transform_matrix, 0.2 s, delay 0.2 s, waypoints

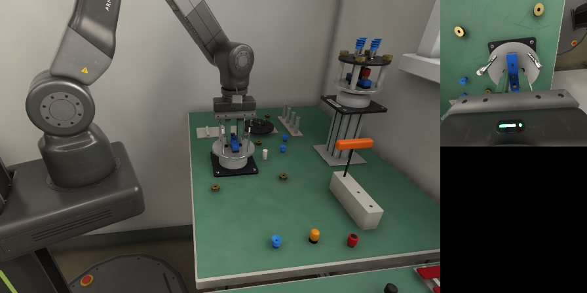R 452 -59 904, 0 -2 -100, -93 37 0, 19. Base. Camera 119 -612 1259, 40 76 -51, 88 -47 -1
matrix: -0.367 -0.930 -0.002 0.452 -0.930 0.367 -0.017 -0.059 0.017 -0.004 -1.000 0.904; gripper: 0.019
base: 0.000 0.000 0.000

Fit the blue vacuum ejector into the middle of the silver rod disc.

matrix: -0.367 -0.930 -0.001 0.452 -0.930 0.367 -0.017 -0.059 0.016 -0.005 -1.000 0.903; gripper: 0.000
